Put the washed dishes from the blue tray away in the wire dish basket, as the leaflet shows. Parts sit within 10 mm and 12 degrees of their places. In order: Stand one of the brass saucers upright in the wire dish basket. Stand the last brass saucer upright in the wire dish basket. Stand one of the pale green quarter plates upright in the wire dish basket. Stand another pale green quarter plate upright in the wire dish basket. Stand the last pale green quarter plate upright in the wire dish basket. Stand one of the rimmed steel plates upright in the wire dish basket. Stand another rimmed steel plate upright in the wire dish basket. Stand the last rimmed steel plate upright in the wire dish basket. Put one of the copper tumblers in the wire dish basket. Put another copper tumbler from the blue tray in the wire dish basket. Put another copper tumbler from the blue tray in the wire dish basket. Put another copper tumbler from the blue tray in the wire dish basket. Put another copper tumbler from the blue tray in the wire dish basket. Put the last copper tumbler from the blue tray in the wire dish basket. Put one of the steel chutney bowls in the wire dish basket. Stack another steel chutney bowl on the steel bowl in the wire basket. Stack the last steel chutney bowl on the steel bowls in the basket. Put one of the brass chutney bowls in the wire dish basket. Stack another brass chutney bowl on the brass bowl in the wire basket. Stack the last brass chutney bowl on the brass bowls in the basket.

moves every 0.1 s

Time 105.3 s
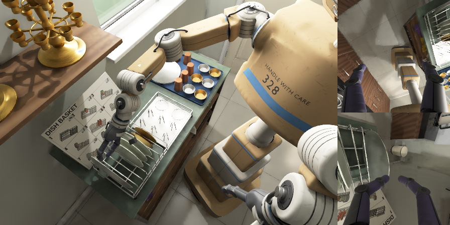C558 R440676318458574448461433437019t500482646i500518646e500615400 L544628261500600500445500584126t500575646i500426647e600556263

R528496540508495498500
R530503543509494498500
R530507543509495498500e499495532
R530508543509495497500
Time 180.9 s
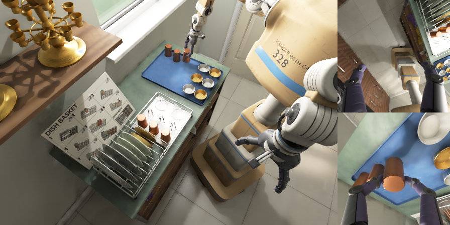C558 R529722512477597495525501403041t500471645i500529646e556600509 L558628293500600500448500586126t500575646i500426647e613557292

R479485458
R477491454
R475492452
R476493452
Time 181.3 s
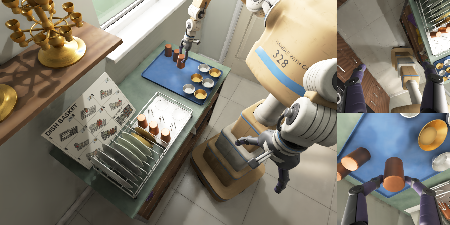C558 R519719492477597495525501403041t500471645i500529646e555599508 L558628293500600500448500586126t500575646i500426647e613557292

R477493452
R477493454
R476492453
R476492452
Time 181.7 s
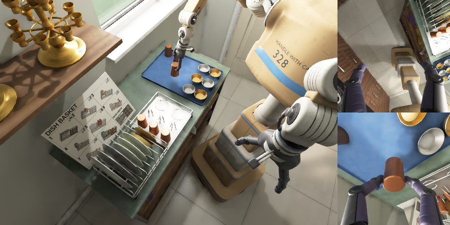C558 R508717472477597494525500403041t500471645i500529646e549605505 L558628293500600500448500586126t500575646i500426647e613557292

R477493453
R477493453
R477492452
R477492452
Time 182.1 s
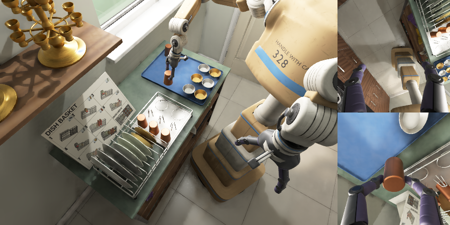C558 R497714452477597494525500403041t500471645i500529646e540614496 L558628293500600500448500586126t500575646i500426647e613557292

R476492452
R477493453e474513461
R478493454
R476492453
